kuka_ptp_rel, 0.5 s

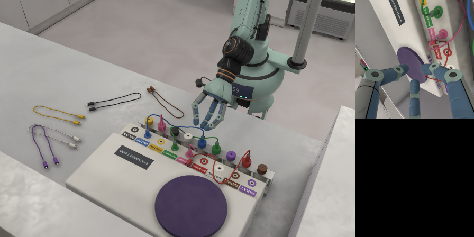R joints -12 18 96 -47 19 -76, 665 86 262, 74 -6 -67, -38 78 -50, 24, tips 0 -20 147, 17 10 146, -18 10 147. Torso joints 298. Base. Camera 1360 392 1027, -62 -35 -70, -50 86 1

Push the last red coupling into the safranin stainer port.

PTP_REL {A1 1.90, A2 2.59, A3 -1.98, A4 2.99, A5 -3.02, A6 -22.69}
GRIP(24.2)
